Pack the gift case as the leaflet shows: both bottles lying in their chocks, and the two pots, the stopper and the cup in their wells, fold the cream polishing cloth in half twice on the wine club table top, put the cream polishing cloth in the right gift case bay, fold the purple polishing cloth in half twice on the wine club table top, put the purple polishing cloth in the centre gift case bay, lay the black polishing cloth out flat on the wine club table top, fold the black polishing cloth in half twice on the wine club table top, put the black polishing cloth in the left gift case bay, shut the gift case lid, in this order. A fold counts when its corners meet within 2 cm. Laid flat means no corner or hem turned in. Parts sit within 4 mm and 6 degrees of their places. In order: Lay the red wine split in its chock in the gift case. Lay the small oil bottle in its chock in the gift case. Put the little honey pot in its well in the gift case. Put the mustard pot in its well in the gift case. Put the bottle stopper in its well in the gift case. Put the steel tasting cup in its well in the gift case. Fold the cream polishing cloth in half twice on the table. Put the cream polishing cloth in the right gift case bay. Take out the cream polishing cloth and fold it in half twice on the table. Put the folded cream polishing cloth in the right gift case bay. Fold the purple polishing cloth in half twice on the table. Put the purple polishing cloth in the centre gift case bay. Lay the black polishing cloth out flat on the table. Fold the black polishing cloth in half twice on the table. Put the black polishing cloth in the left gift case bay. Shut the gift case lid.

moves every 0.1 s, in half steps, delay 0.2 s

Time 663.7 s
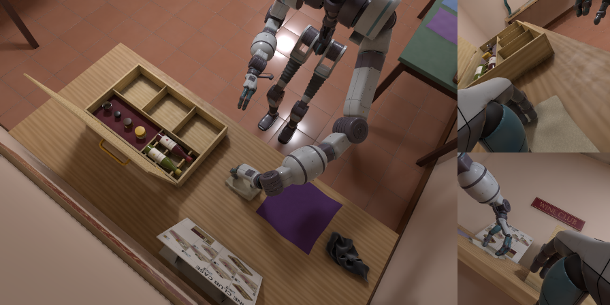C566 R545837465472564429476423441060t521518653i530598655m506598655e597835629 L545839363501600500580499440063t521484653i530401654m506400655e656781405

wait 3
L502506499
hold
Li500499501
L500506500
hold
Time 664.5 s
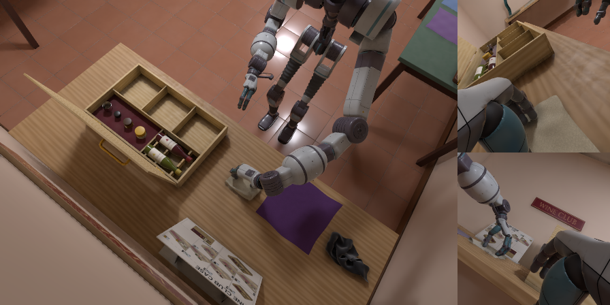C566 R545837465472564429476423441060t521518653i530598655m506598655e597835629 L545840363500600500580500439063t521484653i530401655m506401654e656782405

L500506500500498500500
hold
L502506499502500499500
L500506500502500499500i499498500
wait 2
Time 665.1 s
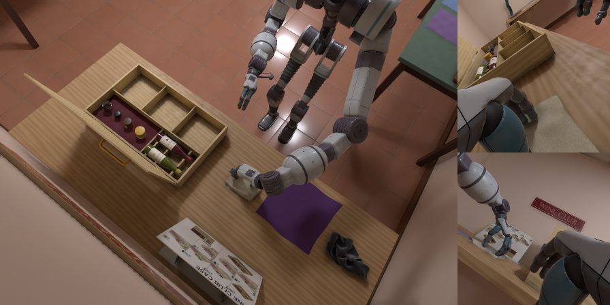C566 R545836465472564429476423441060t521518653i530598655m506598655e597835629 L545840363499600500580501440063t521484653i530401655m506400654e656782405

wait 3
Li501498499
hold
hold
Lt500499500m499499501
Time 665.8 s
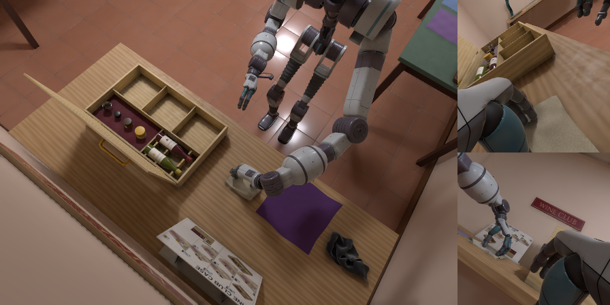C566 R545836465472564429476423441060t521518653i530598655m506598655e597835629 L545840363499600501580501440063t521484653i530400654m506401654e656782405

L500506500500498500500i500501500
L501506502500494500500
L501506504501492502500m500499501
L499506508501488502500
L498506511500484500500t501499501
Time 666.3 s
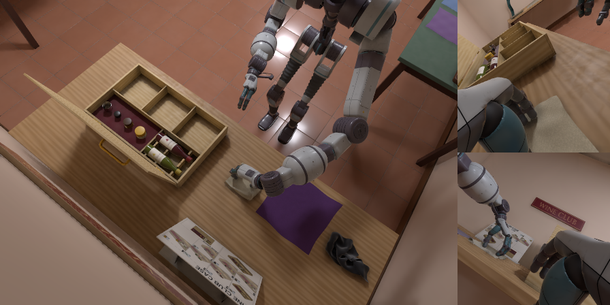C566 R545836465472564429476423441060t521518653i530598655m506598655e597835629 L545840363499600501581501441063t521484653i530400654m505401655e657782405

L497506512502484499500
L499506513502484499500
L498508511500484500500
L499508513500482500500m501498500
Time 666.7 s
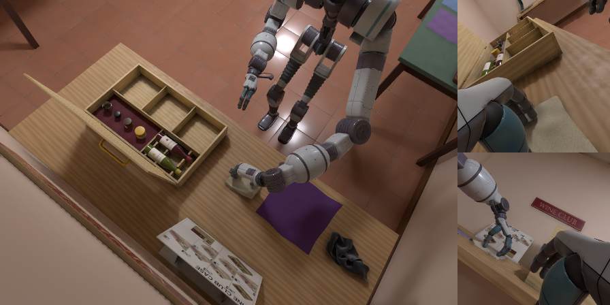C566 R545836465472564429476423441060t521518653i530598655m506598655e597835629 L545840365498600501586502449063t521484654i530400654m505401655e661785405

L499506513501482502500t502500500
L499506513501484502500
L499506513501484502500m500499500
L499506513502484499500t502499499
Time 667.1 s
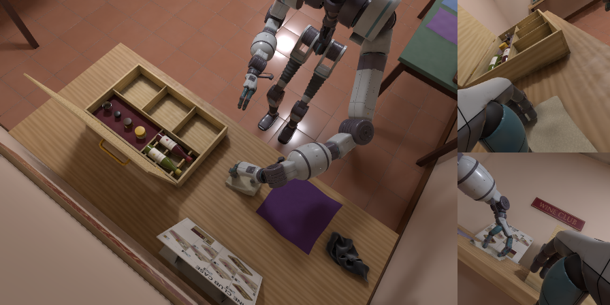C566 R545837465472564429476423441060t521518653i530598655m506598655e597835629 L545840367498600500592502460063t521483654i530400654m506400655e666787406

L498506514502484499500m500500499
L498506514501484502500t502499499
L499506513501482502500
L501506512500482500500t501500500
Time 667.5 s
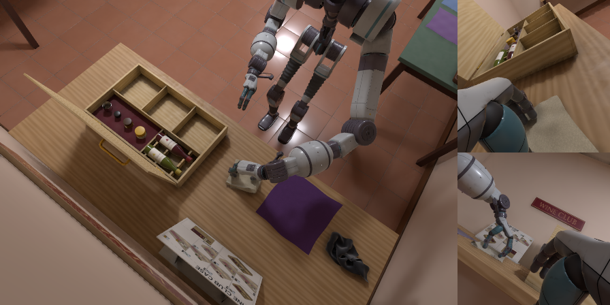C566 R545837465472564429476423441060t521518653i530598655m506598655e597835629 L544840369499600501596501471063t522483653i530400654m506400654e669789406

L498506511500484500500
L497506512501484502500t501501501i500501501
L498506514501484502500m500501501
L499506513500484500500
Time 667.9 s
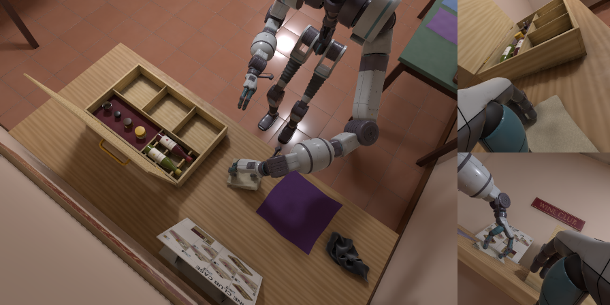C566 R545836465472564429476423441060t521518653i530598655m506598655e597835629 L544840371498600500598502482063t522483653i530400654m506400654e673790407

L499508513500484500500
L499508513500482500500
L498506514501482502500
L499506513501484502500
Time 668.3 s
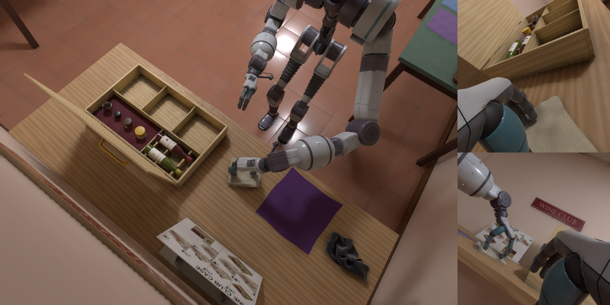C566 R545836465472564429476423441060t521518653i530598655m506598655e597835629 L544840374498600500600502493063t521484653i530401655m506401655e676792408

L500508510500488500500m499500500
L499508508t502499500
L499506506
L500506503501498502500i500499499
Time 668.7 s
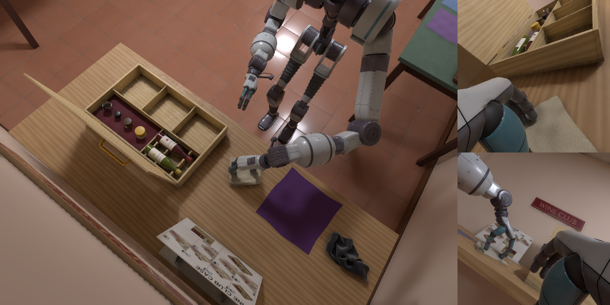C566 R545836465472564429476423441060t521518653i530598655m506598655e597835629 L544840376498600500600502504063t521484653i530401655m506401655e678793408

hold
hold
Lt501499500m501499499
hold
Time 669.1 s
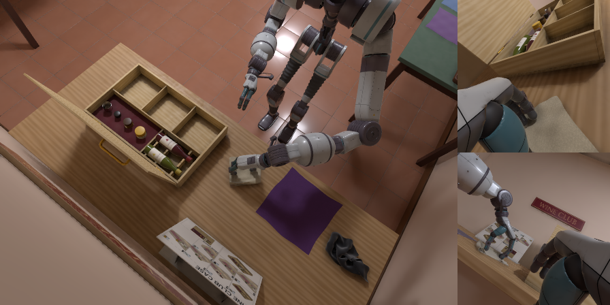C566 R545836465472564429476423441060t521518653i530598655m506598655e597835629 L544840376498600500600502506063t522483653i530400654m505401655e678793409

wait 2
Li500500501m500500501
L499506506500496500500
L497506510502492499500
L497506517502488499500m500501500
L497506520502484499500
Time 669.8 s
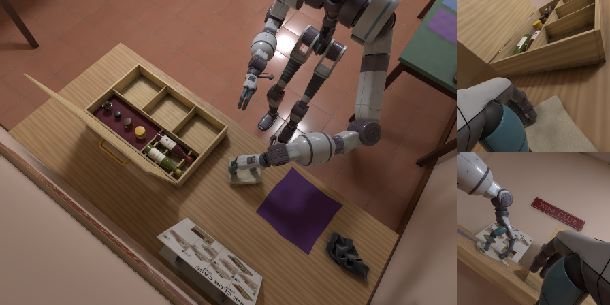C566 R545836465472564429476423441060t521518653i530598655m506598655e597835629 L544840376498600499600502508063t521483653i530400655m506400654e678793409

L500506520502480499500t501500501
L500506520502480499500i500501499
L501506519500482500500
L501506519500482500500t500501500
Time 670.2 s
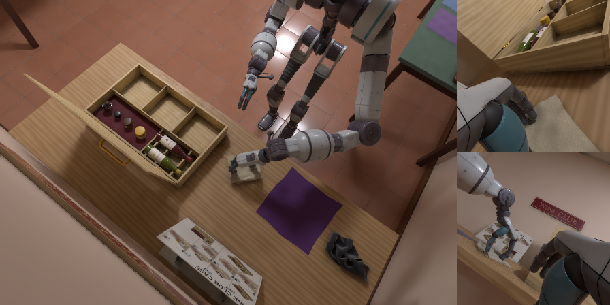C566 R545837465472564429476423441060t521518653i530598655m506598655e597835629 L543840380499600500598501519062t522483654i530400655m506400654e679795410

L501508519500480500500
L501506522500480500500m499500500
L501506522500482500500
L500506520500482500500
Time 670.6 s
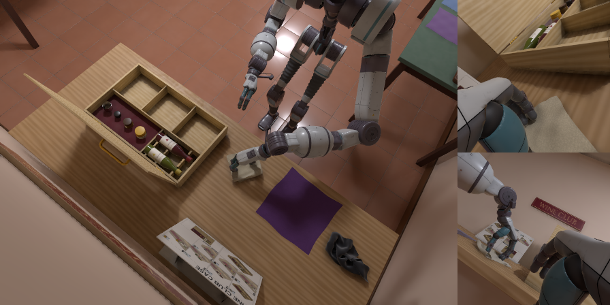C566 R545836465472564429476423441060t521518653i530598655m506598655e597835629 L544840383499600500595501532062t521483654i530401654m506401654e680798411

L501506519502480499500t502500499
L501506519502480499500
L501506519500480500500m501500500
L501506519500482500500i500499501
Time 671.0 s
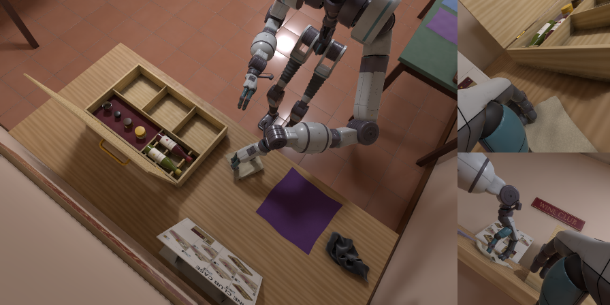C566 R545837465472564429476423440060t521518653i530598655m506598655e597835629 L544840387499600500590501545062t521483653i530401654m505400654e680801414

L501506519500482500500t500500501
L501506519502482499500t499500501m501501501
L501506519500480497500
L500508520500480497500t500501500m500501501
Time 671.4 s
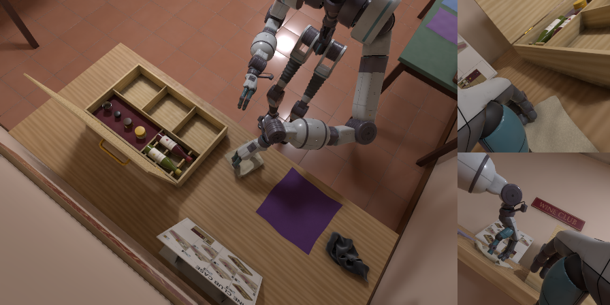C566 R545836465472564429476423441060t521518653i530598655m506598655e597835629 L544840390498600500583501556063t522483653i530400655m506400654e680804416

L500508520500480500500
L501506519502482499500
L503506520502482499500
L501508519502480499500
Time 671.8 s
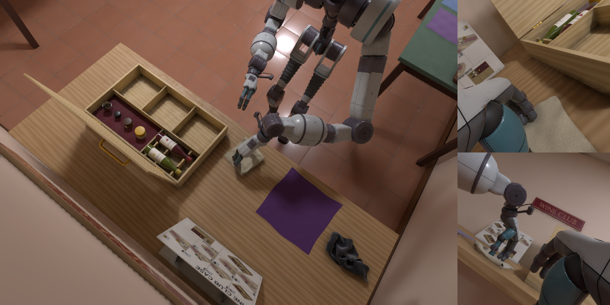C566 R545837465472564429476423441060t521518653i530598655m506598655e597835629 L544840394498600499574502567063t521483653i530400655m506400655e678807419

L501508519500480497500
L503506520500482497500m500502500
L505506524502486499500
L508506524502490499500
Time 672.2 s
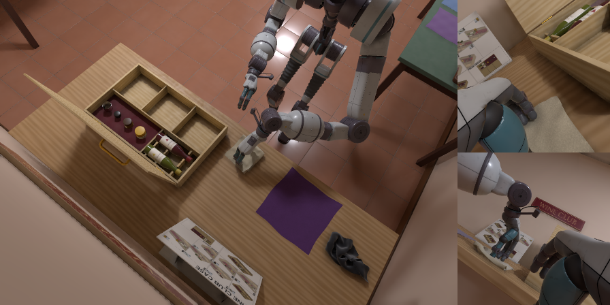C566 R545836465472564429476423441060t521518653i530598655m506598655e597835629 L545840397499600499565501576063t521484653i530400655m506400655e676810422

L512506526503494498500
L513506528m500501500
L515506527502498499500
L516506528
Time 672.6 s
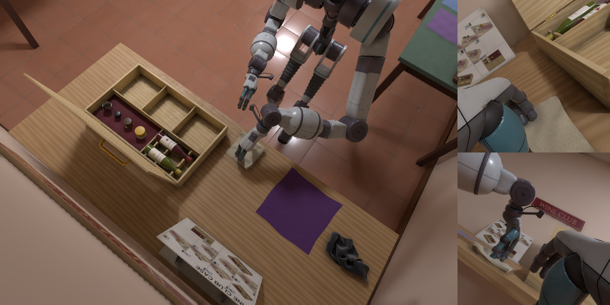C566 R545836465472564429476423441060t521518653i530598655m506598655e597835629 L546840402499600500560501580063t521484653i530400655m506401655e675812424

L516506528
L516506528m500501500
L516506528
L516506528
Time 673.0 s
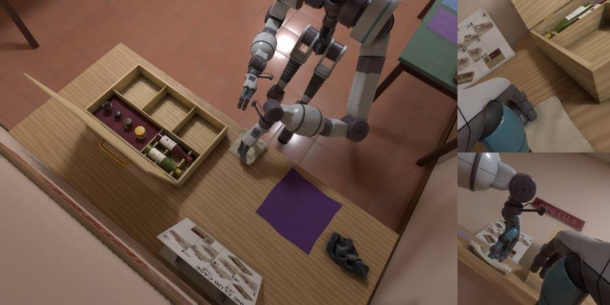C566 R545836465472564429476423441060t521518653i530598655m506598655e597835629 L549840407499600499559501580063t521484653i530400655m506401655e678814426

L514506529503498498500
L514506529
L512506526
L510506517m500500499
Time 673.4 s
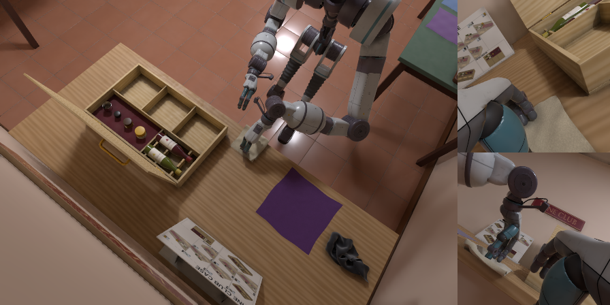C566 R545836465472564429476423441060t521518653i530598655m506598655e597835629 L552840413499600500559501581063t521484653i530400655m506401654e680816427

Li500500499m500500499
L502506503m500500501
Lm500500501
hold
